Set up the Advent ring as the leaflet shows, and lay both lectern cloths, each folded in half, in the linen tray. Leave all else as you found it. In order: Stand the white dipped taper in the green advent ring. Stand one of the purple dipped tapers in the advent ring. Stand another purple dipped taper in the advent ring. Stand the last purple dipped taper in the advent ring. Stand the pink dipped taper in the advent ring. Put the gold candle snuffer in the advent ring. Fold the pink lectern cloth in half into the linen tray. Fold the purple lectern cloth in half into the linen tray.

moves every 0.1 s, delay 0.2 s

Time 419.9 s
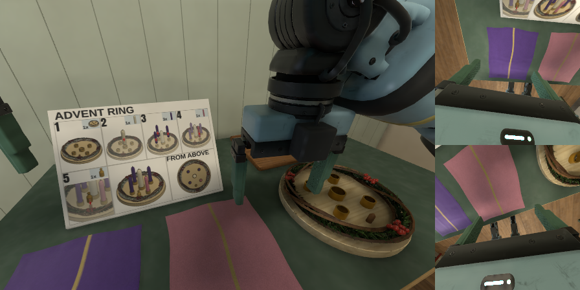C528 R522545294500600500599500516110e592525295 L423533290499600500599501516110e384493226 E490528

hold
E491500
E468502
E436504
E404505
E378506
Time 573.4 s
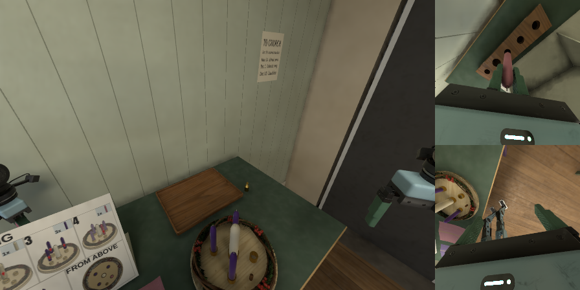C528 R598580302500600500595500469110e644546243 L344623333499600500593501464021e362550260 E500529

L500469500
L500493500
hold
hold
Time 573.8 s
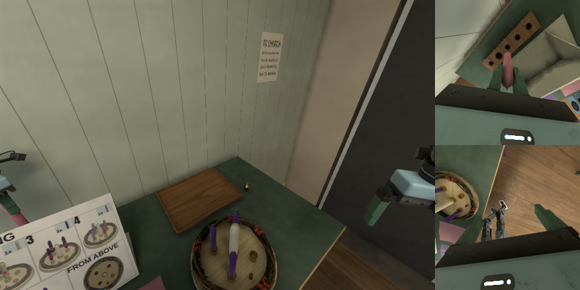C528 R598581303500600500595500469110e644546244 L344604334499600500593501464021e362544259 E500529

L500477501
L501455501
L501447500
L501449499
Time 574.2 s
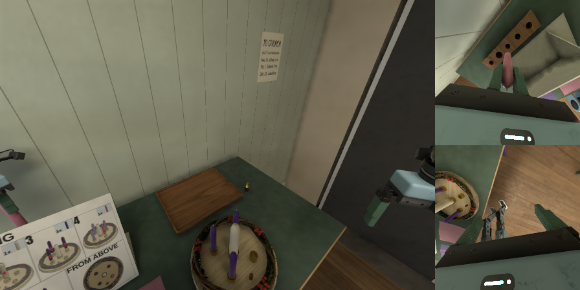C528 R598581303500600500595500469110e644546243 L344600334499600500593501464021e362543259 E500529

L509453500500501500500e505481503
L518460500
L531468499500502500500
L542476499500503500500
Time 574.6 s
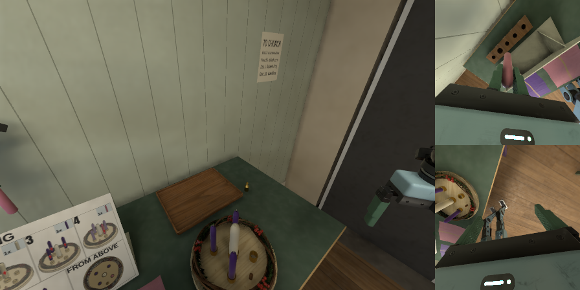C528 R598581303500600500595500469110e644546243 L346577334499600500593501463021e364536260 E500529

L548483499500504500500
L550489499499504499500e503492501
L552495500499504499500e504492503
L553498500500504500500e505494506
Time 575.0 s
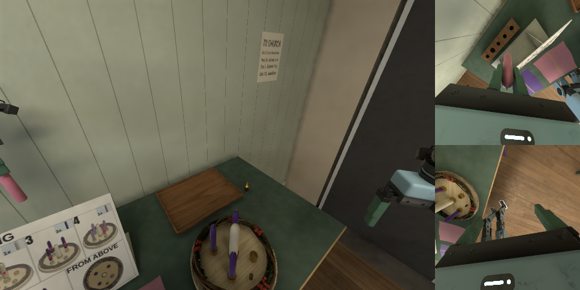C528 R598581303500600500595500469110e644546243 L363566333498600501591502459021e364532259 E500529

L553501500500504500500e506496508
L554499500500504499500e508493510
L553503499499504499500e509493513
L552502499500505499500e511492514
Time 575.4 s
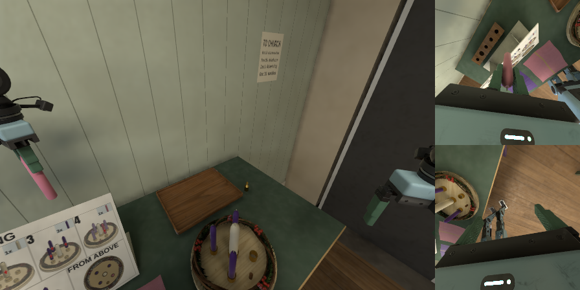C528 R598581304500600501595500469110e644546244 L386564334498600501589502454021e366529262 E500529

L552499499500505499500
L553498499500504499500
L553507499499503500500
L552506499500503500500e519490520
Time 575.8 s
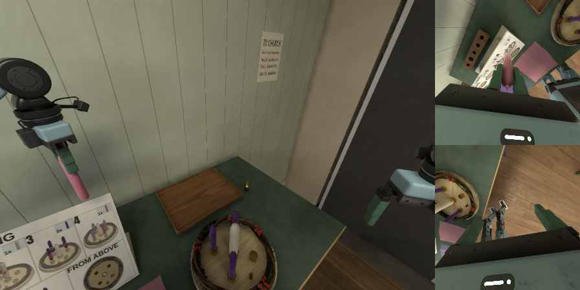C528 R598580304500600501595500469110e644546243 L409564333499600501585502448021e372525268 E500529

L553506499500503499500e522489520
L552507498500503499500e524493521
L552503498501503499500e527490519
L551510497500502500500
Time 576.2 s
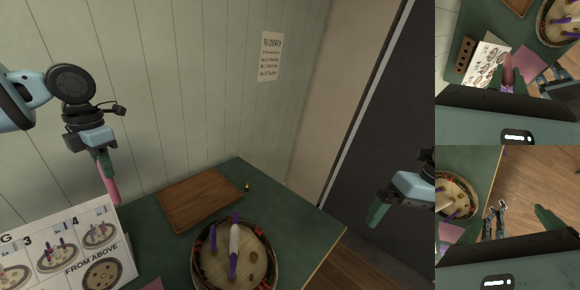C528 R598581302500600499595500469110e644546243 L433567331498600499583501444021e381521276 E500529

L552509498500502500500
L553506499500503499500
L552507498500503500500e537494519
L551507497500502500500e539494517
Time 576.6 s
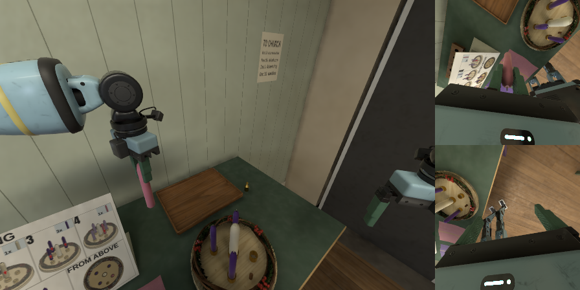C528 R598581303500600500595500469110e644546243 L456570331499600500581501441021e394519287 E500529

L551506498500502500500e540497516
L552508499500503499500e541500516
L552508499500503499500e543502514
L551507499501503500500e544503511
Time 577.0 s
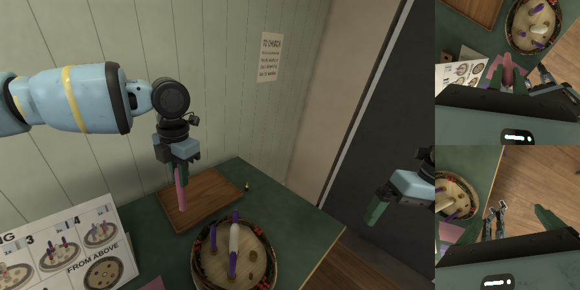C528 R598581303500600500595500469110e644546243 L479573330498600500578501438021e411517295 E500529

L552506499501503500500e547503507
L551510499500502500500e548508506
L552508499500502499500e548508503
L550512498500503499500e547511501
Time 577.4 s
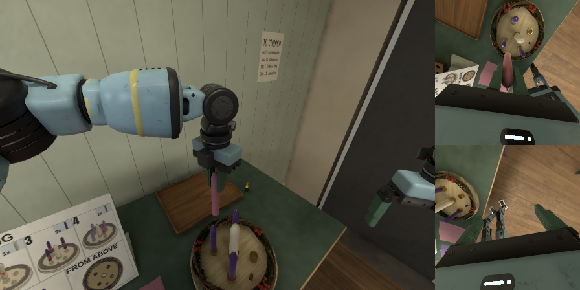C528 R598580303500600500595500469110e644546243 L502577329498600500575501434021e432518300 E500529

L544520498e542515501
L537528499501502500500e536518500
L526540500501502500500e527524502
L517544500e517525503
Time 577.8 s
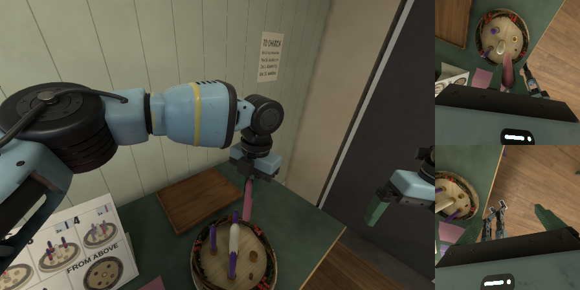C528 R598581303500600500595500469110e644546243 L524582328499600500573501432021e453523300 E500529

L508548501e509525504
L502553500e504527505
L500551501e503526504
L500548500e504526503
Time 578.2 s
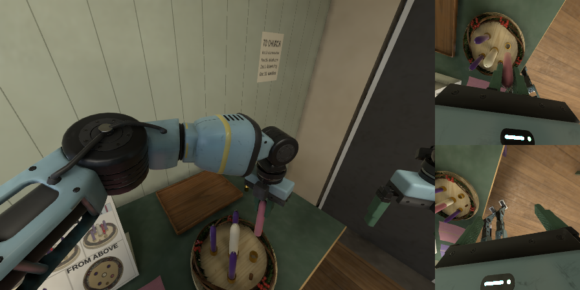C528 R598581303500600500595500469110e644546243 L532602328499600500572501431021e462534301 E500529

L500536499e503520502
L499521500e501512501
L499515500e501509500
L499513500e502508500
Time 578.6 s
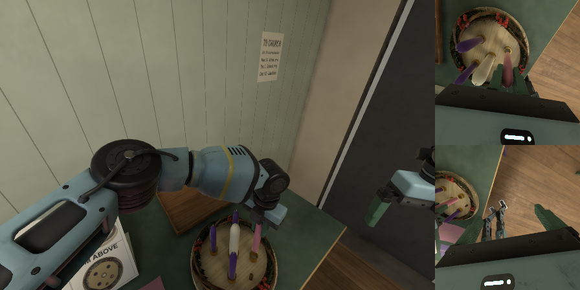C528 R598581303500600500595500469110e644546243 L533622328499600500572501430021e464545302 E500529

L500508500e501504500
hold
hold
hold
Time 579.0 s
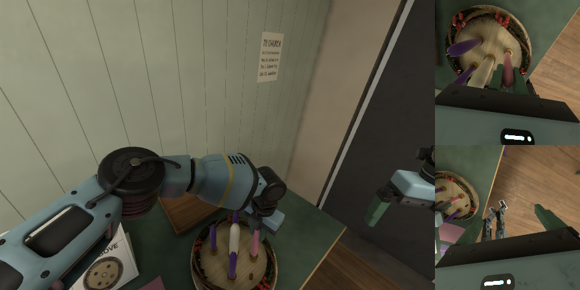C528 R598581303500600500595500469110e644546243 L532628328499600501572501431021e464548303 E500529

L500501500
L500503499
L501504499
L500504499
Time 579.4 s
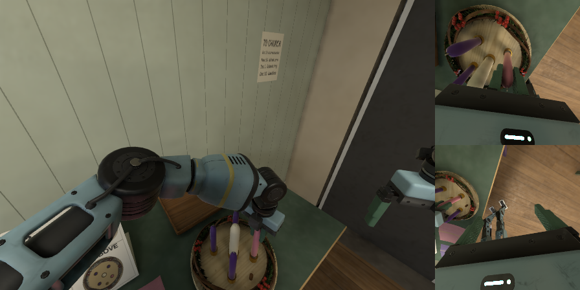C528 R598580303500600500595500469110e644546243 L532628328499600501572501431021e464548303 E500529

L500504500
L500505500
L500505500
L500505500
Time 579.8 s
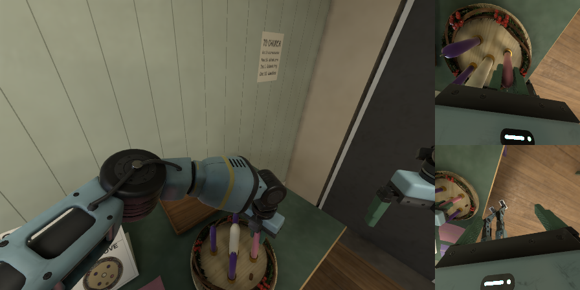C528 R598581303500600500595500469110e644546243 L532630328499600501572501431021e464549303 E500529

L500506499
L500505499
L500505499
L500505499499501500500
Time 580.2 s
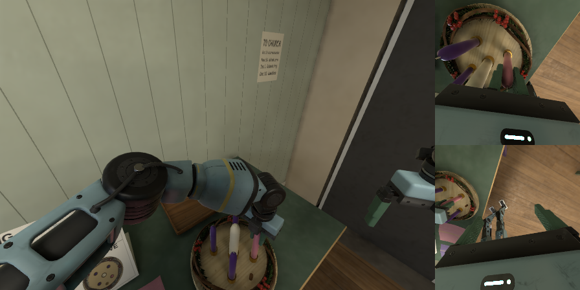C528 R598581303500600500595500469110e644546243 L533632328499600501572501431021e465551303 E500529

L500505499
L499505499
L499505499
L499505499
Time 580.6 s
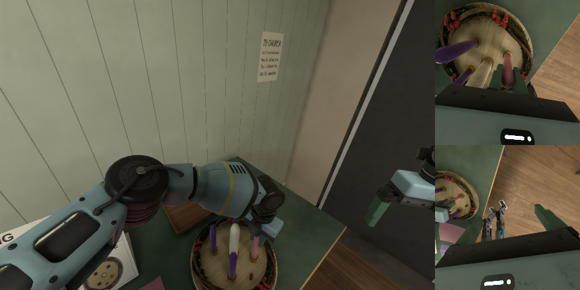C528 R598581303500600500595500469110e644546243 L533634328499600501571501430021e465552302 E500529

L500505499
L500507499
L500500500
hold
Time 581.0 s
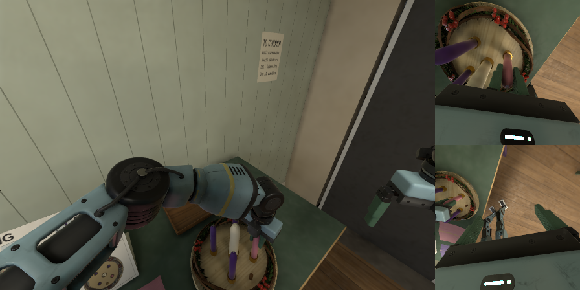C528 R598580303500600500595500469110e644546243 L533635328499600501571501430021e465553303 E500529

hold
hold
hold
hold
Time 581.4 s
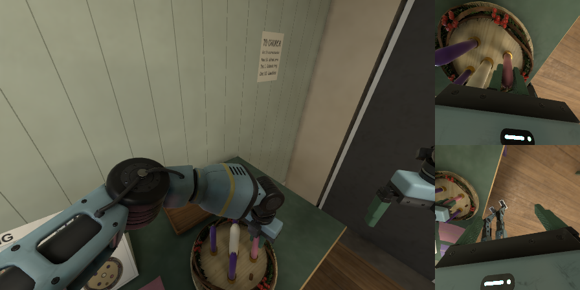C528 R598581303500600500595500469110e644546243 L533635328499600500571501430021e465553302 E500529

L499500499500500500523
hold
hold
hold
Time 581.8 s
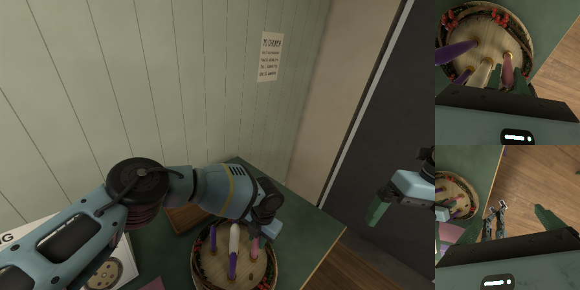C528 R598580303500600500595500469110e644546243 L532635328499600501571501430033e465553303 E500529

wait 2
L500499500
L500490500
L500479500
L500467500
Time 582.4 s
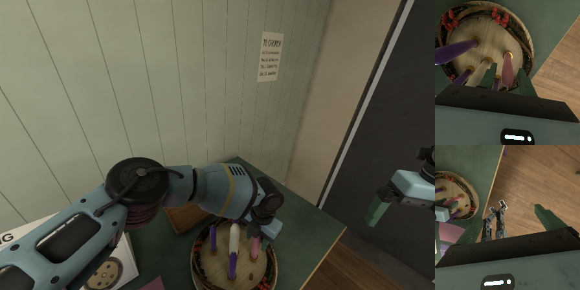C528 R598580303500600500595500469110e644546243 L532635328499600501571501430044e465553303 E500529

L500459500e496475499
L500454501499499500500e496472498
L498455500
L489464497
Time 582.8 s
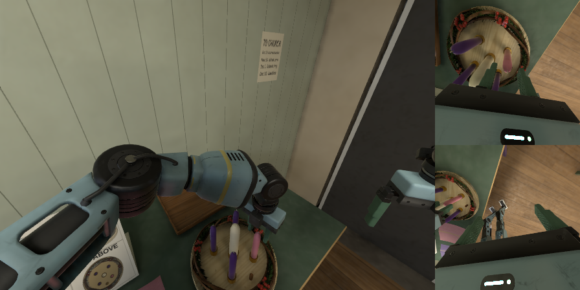C528 R598581303500600500595500469110e644546243 L532622328499600501571501430044e463545303 E500529

L479470494500501500500
L468480492500502501500
L460486490500502501500e459481502
L457489489499502500500e455482500
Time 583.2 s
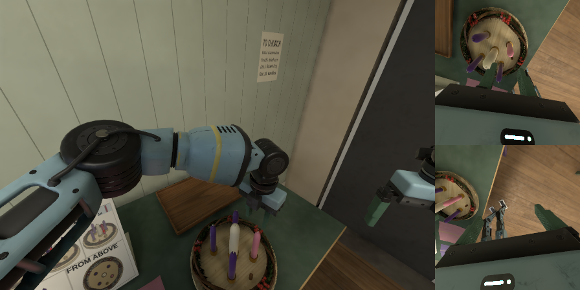C528 R598581303500600500595500469110e644546243 L528605327500600500571500430044e456535303 E500529

L456489488499502500500
L456489488500503500500
L456489488
L456489488499502501500e457489489
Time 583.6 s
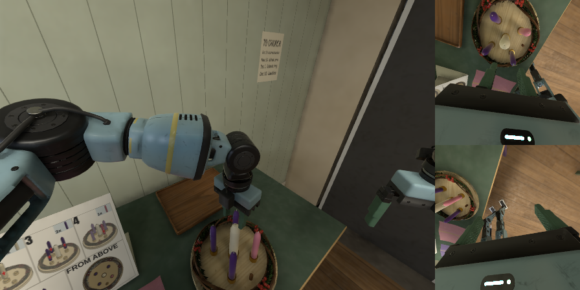C528 R598580303500600500595500469110e644546243 L509599322499600500569501428044e437527303 E500529

L456489488499503501500e457490487
L456490488e457493485
L456492488499502500500e457497484
L456493489500503500500e458498481
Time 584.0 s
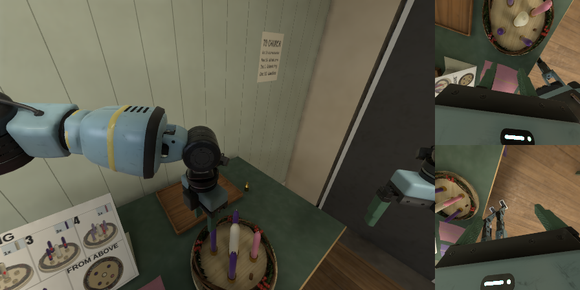C528 R598580303500600500595500469110e644546243 L490594317499600501566501425044e417523299 E500529

L455497490500503501500e459503480
L456498491500504501500e460505477
L456499491499504500500e461506475
L455500491499504500500e461508472
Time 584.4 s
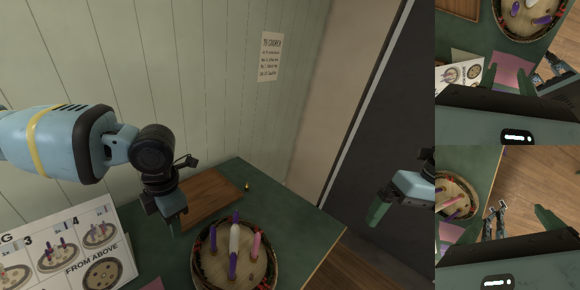C528 R598580302500600500595500469110e644546243 L470591311499600501563501423044e397522290 E500529

L456501491499503501500e464511472
L465498493500503501500e472507474
L475501494
L487501497500501500500
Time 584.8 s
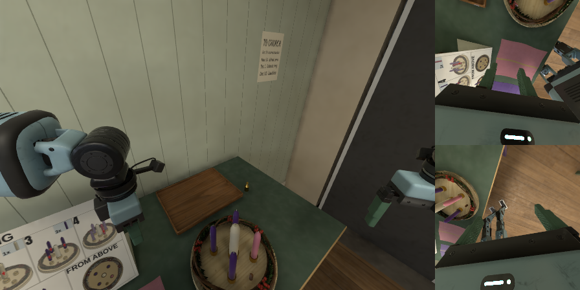C528 R598580303500600500595500469110e644546243 L450590308500600500558501419044e380526278 E500529

hold
hold
hold
hold
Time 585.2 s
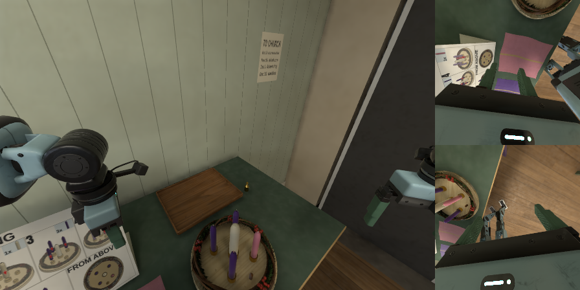C528 R598581303500600500595500469110e644546243 L443591307500600500557500418044e374528273 E500529

hold
B500499501
B501496505
B502492510
B503487515
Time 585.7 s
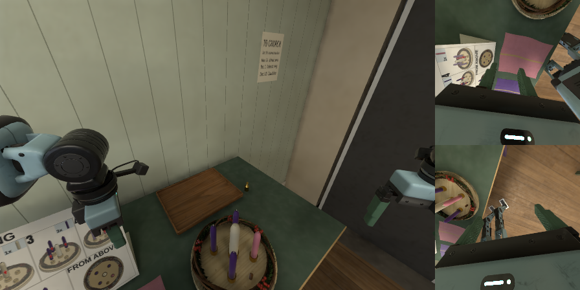C528 R598581303500600500595500469110e644546243 L444591307500600500557500418044e375528274 E500529

B504482520
B506479524
B507475528
B507472532
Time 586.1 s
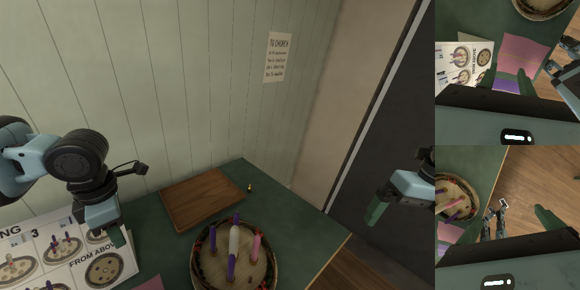C528 R598581303500600500595500469110e643546242 L444591307500600500557500418044e374528275 E500529

B508470535
B509468538
B509466540
B509464541
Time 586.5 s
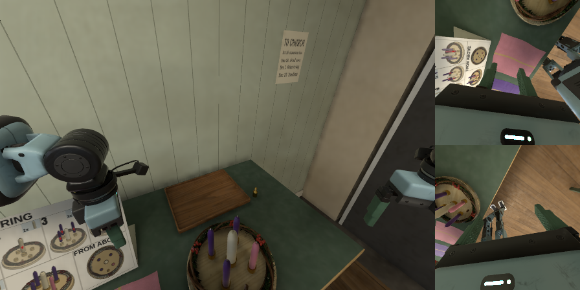C528 R598581303500600500595500469110e643546241 L444591307500600500557501418044e374528275 E500529

B510463542
B510463543
B510464542
B509465541
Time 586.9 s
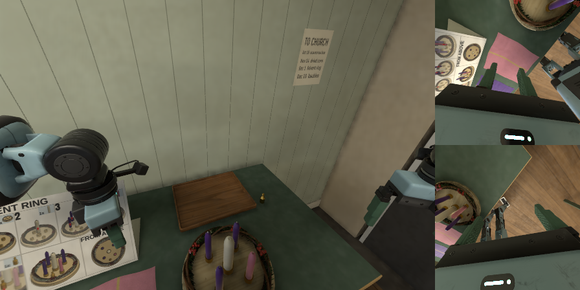C528 R598581303500600500595500469110e642546241 L444591307500600500557501418044e373528275 E500529

B509466540
B509469537
B508471534
B507473531
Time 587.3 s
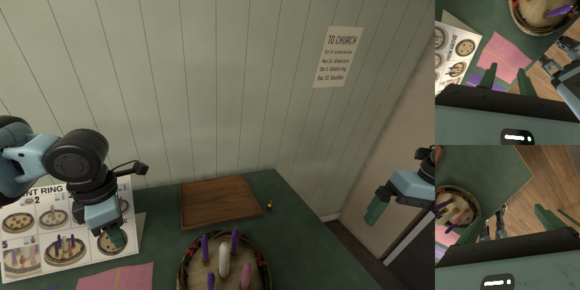C528 R598581303500600500595500469110e642546241 L444591307500600500557501418044e373528275 E500529

L499500500 B506476527
B505480523
B504484519
B503489514
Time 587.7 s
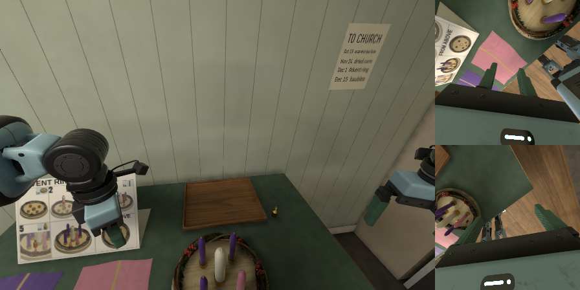C528 R598581303500600500595500469110e643546242 L443591307499600500557501418044e374528274 E500529

B502493509
hold
hold
hold
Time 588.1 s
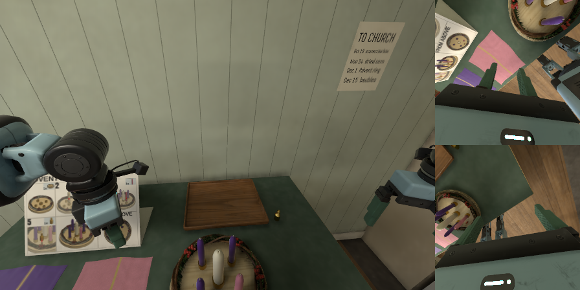C528 R598581303500600500595500469110e644546243 L444591307500600500557500418044e374528274 E500529

hold
hold
hold
E498507
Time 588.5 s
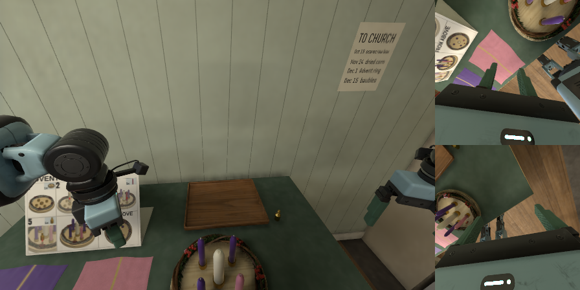C528 R598581303500600500595500469110e644546243 L444591307500600500557500418044e375528274 E500529

E493529
E487559
E482583
E481588
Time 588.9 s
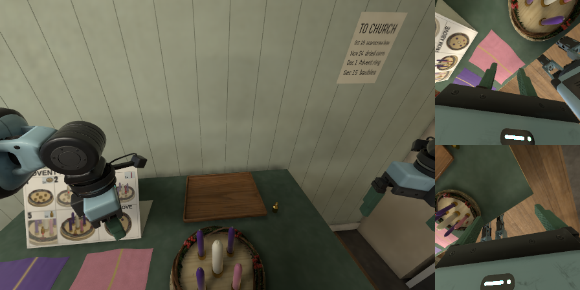C532 R597579305500600500596500471110e644544246 L442589306500600500558500419044e374527272 E499532

E484570
hold
hold
hold
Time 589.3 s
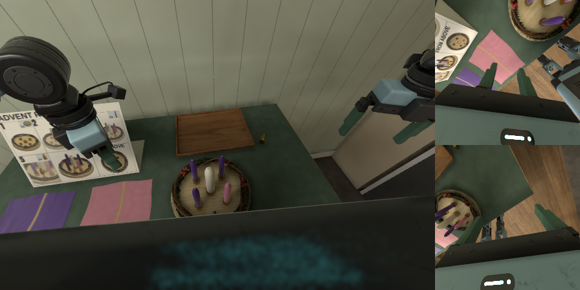C552 R591572316500600500598500478110e642537260 L437582305500600500564500423044e371519266 E495552

hold
hold
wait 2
R496506506502499500494
R492513514504497500488
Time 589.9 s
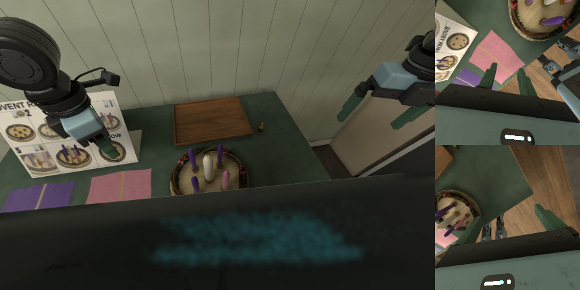C554 R590571317500600500598500479110e642536262 L436581305500600500564500424044e371519266 E494554

R487520521506496499500
R483525527508495499493
R482527529509494500500
R482528530509494500494
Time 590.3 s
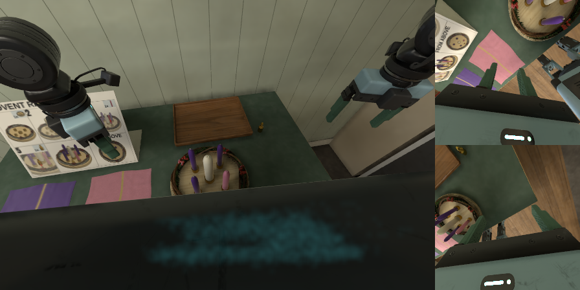C554 R586578324501600507599500483092e640536265 L436581305499600500564501424044e370519266 E494554

R483527530509495500500
R482527530509495500494
R482526530510494500500
R482526530510494499494e489504518
